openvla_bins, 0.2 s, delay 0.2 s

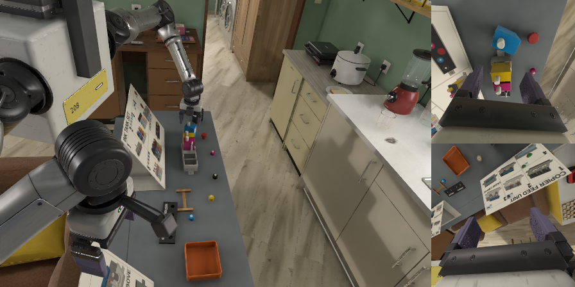R -169 152 475, -10 78 62, -19 60 -78, 94. L -119 -108 1393, -11 78 62, 99 15 -1, 72. Base. Camera 1791, 10 -78 -62

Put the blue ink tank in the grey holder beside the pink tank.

128 128 128 128 128 128 255 128 129 137 128 131 130 194 128 128 128
